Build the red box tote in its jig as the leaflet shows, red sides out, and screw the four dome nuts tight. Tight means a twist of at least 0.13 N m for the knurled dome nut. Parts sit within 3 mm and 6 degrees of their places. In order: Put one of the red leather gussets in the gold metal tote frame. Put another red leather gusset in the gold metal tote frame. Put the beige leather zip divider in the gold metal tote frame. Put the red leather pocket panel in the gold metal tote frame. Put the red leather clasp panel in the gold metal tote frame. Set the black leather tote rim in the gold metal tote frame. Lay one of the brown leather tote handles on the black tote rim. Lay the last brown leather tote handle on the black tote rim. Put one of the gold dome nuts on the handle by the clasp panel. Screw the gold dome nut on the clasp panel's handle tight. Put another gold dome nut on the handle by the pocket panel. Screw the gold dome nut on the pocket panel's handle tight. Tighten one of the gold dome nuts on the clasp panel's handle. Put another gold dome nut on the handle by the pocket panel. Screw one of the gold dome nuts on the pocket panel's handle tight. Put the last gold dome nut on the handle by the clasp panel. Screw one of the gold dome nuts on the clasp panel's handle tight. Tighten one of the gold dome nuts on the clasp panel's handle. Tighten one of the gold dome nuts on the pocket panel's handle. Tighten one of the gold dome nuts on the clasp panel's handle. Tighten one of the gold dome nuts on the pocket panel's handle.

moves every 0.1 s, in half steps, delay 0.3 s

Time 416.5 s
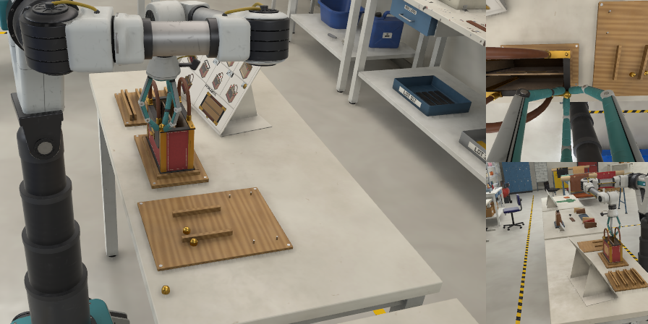C531 R463688592500600503476503403011t500489698i509506698m487506700e514596524

hold
hold
R496496502
R498496502t499520492i470487485m539484480
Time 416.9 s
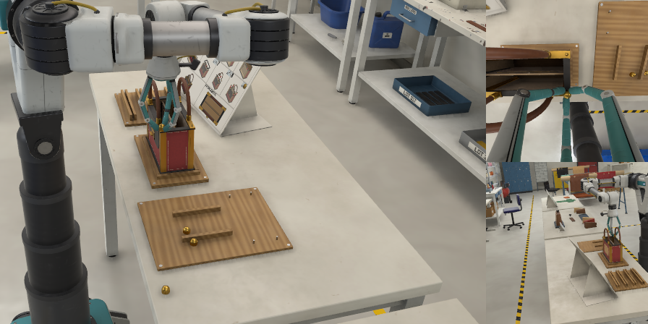C531 R463688592500600503476503403011t500489698i509506698m486506700e514596524

hold
R498496502t499520492m540484480
Rt499519492
Rt499519493
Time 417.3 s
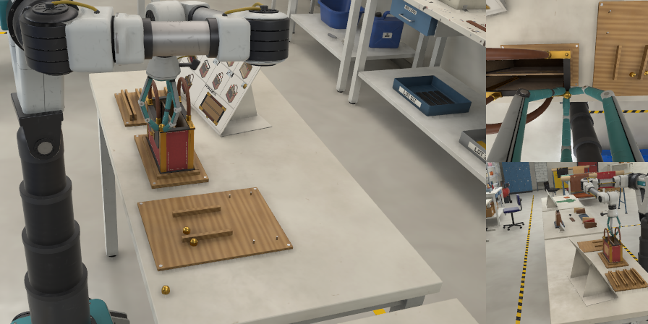C531 R463688592500600503476503403011t500490697i508507698m486506700e514596524

Rt499519493
Rt499519493m541485480
R496496500500506498500t499519493
R496496500500516498500t498518493m541485479
R496496500500526500500t498518493
R496496500500534500500t498518493
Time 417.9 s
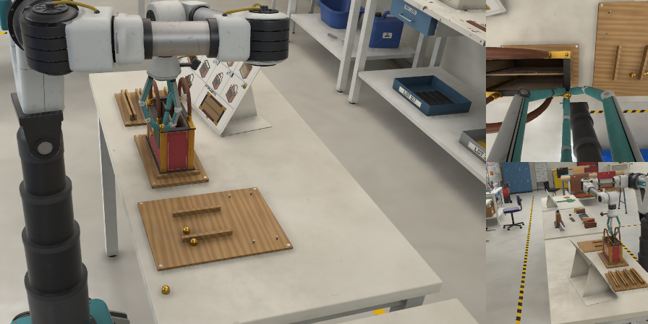C531 R463688592500600503476503403011t500490698i508507698m486506700e514596524

R498496500500530500500t498518493i469488485
R498496500500520500500t498510497i477494491m531488486
Rt499509497i477496491m529488486
Rt499509497i477497491m531486485
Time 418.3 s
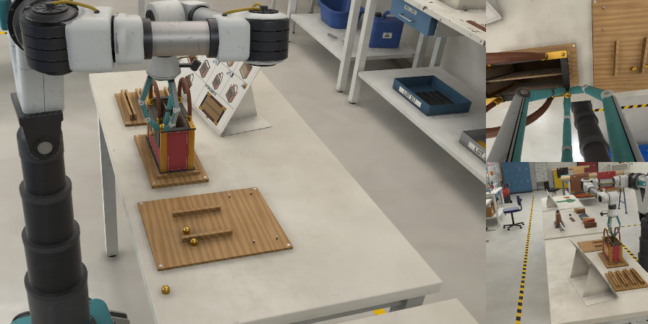C531 R463688591500600503465503407011t500490698i510506698m488508699e514597524

Rt499509497i476497491m535483482
Rt499510497
Rt499511496i479490491m532485484
Rt499512496i480489491
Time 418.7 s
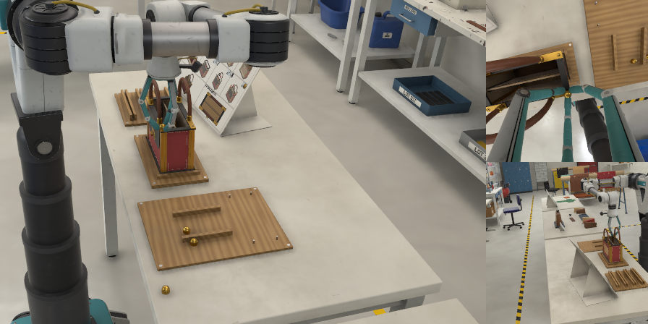C531 R463688591500600503457503410012t500489698i511506698m489509699e515597524

Rt499512496
R498496500t499512496i480489491
Rt499515495i477486489m534484482
Rt498518494i474484487m537483480
Rt498521492i471482485m540481477
Rt498521492
Rt498521492m537483480
R496496500500502500500t498521492m536484481
R496496500500512500500t498521492i472482485m537483480
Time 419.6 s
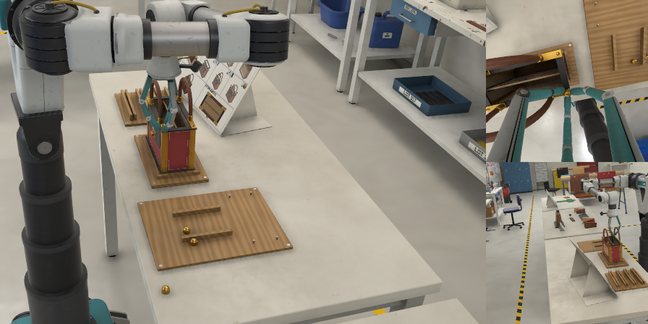C531 R463688591500600503456503410011t500488698i508510698m491507698e515597524

R498496500500522500500t498521492i472481485m539482479
R498496500500532500500t498518493i475483487m536484481e500496498
R498498500500534500500t498513495i480487491m529488486
R498498500500526500500t498515495i478487490m530487485
Rt498518494i474485488m532484483
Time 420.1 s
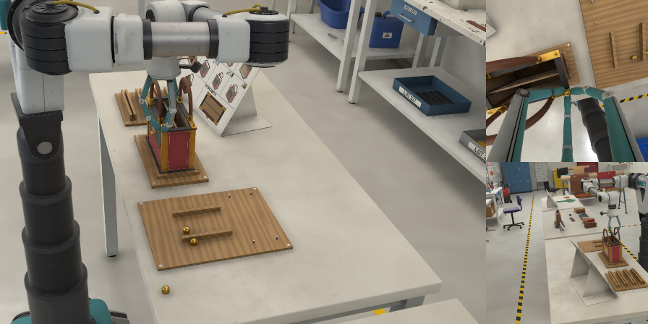C531 R463688591501600503450503413011t500488698i509509698m492507698e515597523

Rt499521492i470484485m535482480
Rt499522491i469483484m536481479
Rt499522491
Rt499522491i469482484
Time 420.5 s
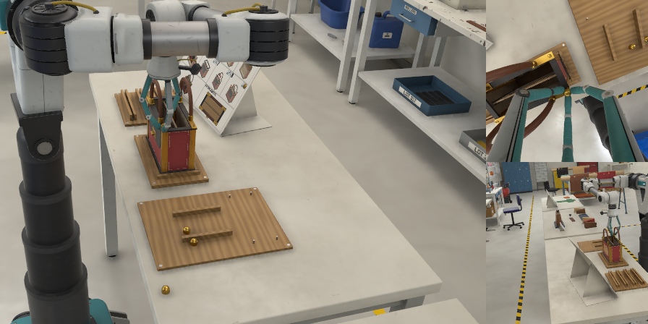C531 R463688591501600503439503421011t500487698i510508699m492507698e515596523

R498498500500506500500t499522492
R498498500500516500500t499522492m535482480
R498498500500528500500t499522492
R498496500500534498500t499522492i470481484m535481480
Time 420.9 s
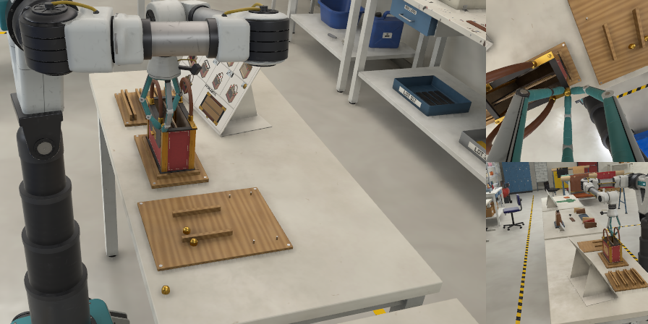C531 R463688591501600503438503421011t500488698i510509698m492507698e515596523

R498496500500530498500t499522492
R498498500500520500500t499522492
Rt499522491
Rt499522491
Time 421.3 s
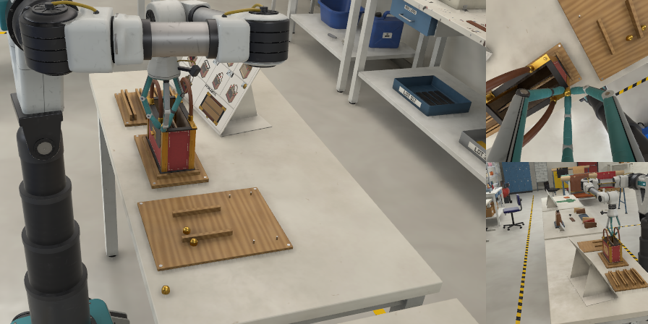C531 R463688590501600503428503431011t500488698i510508698m492507698e515597523

Rt499522491
Rt499522491
Rt499522491m534481480
R496498498t499522491
R492498497t499522492i469481484
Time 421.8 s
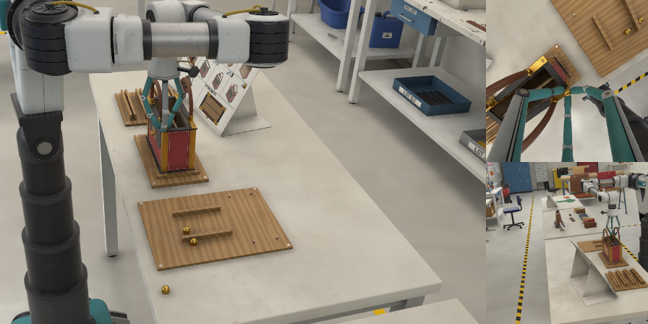C531 R463688590501600503423503436011t500488698i510508698m492507698e515597523

Rt499522492m534481481
Rt499522492
Rt499522491i470480483
Rt499523491
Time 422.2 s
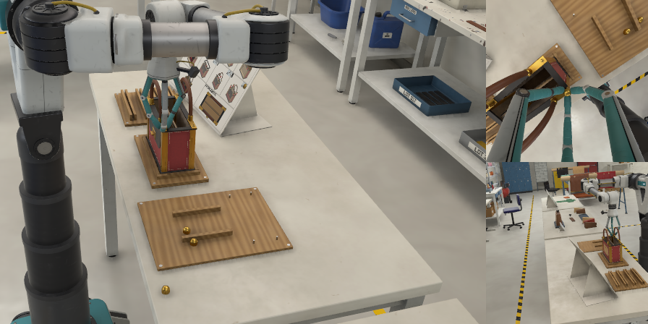C531 R463688590501600503423503436011t500488698i510508698m492506698e515597523

Rt499523491
Rt499523491
R498496500498504500500t499523491m533482481
R498496500498512500500t499523491
R498496500500520500500t499523491
R498496500500526500500t499523491i470480483
R498496500500524500500t499523491
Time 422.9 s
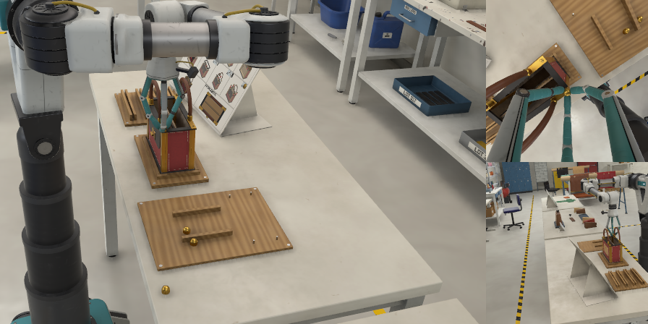C531 R462688590501600503423503436011t500487698i510508698m492506698e515597523

Rt499523491
Rt499523491
Rt499523491m532480482
Rt499523491
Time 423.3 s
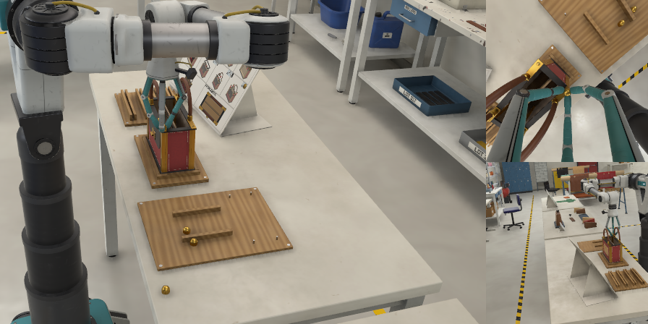C531 R462688589501600502415502447011t500487698i510507698m493506698e515598523

Rt499523491
R498496500500502498500t499523491
R498496500500510498500t499523491
R498496500500518498500t499523491
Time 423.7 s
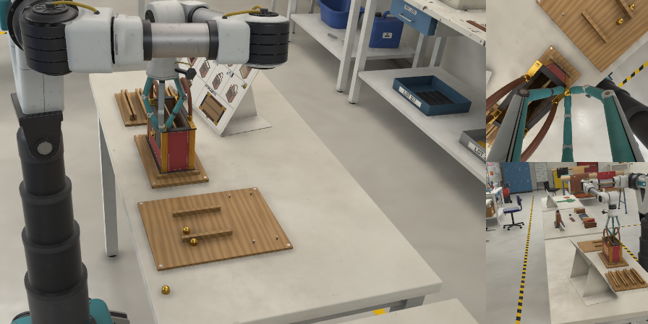C531 R462688589501600502415502448011t500487698i510507698m493506698e515598523

R498496500500524500500
R498496500500526500500t499523491m531479482
hold
hold
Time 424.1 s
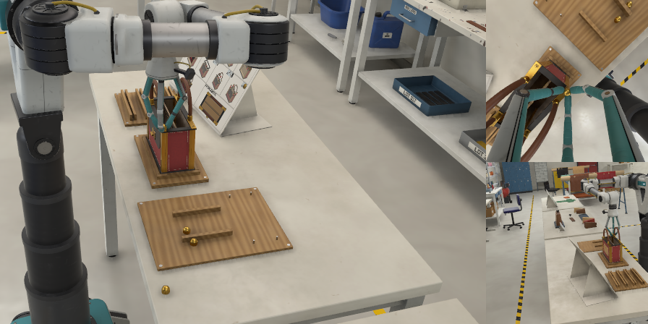C531 R462688589502600502412503453011t500487698i511507698m493507698e515598524

Rt499524491m530477482
R498496500500502500500
hold
Rt499524490m529476482
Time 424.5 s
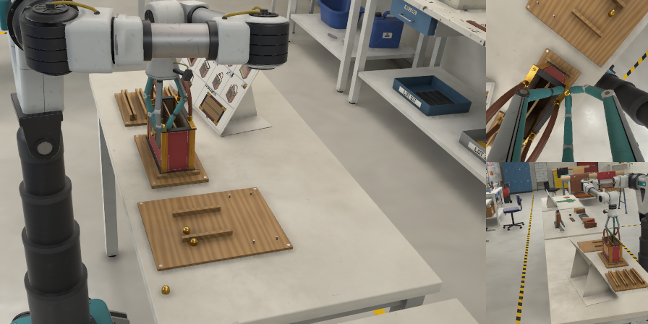C531 R462688589502600502408503461011t500487698i511507698m493507698e515598523

R498496500500506500500
R498496500500514498500e502492498
R498496500500522498500t499524490m528475482
R498496500500526498500
R498496500500524500500t499525490i470483484m527474482
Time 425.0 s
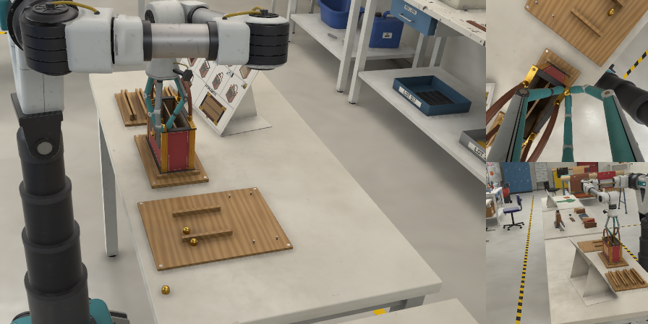C531 R462688589502600502407502463011t500486699i511506698m494507698e515598523

hold
Rm525474483
hold
Rt499525490i471484485m525472482
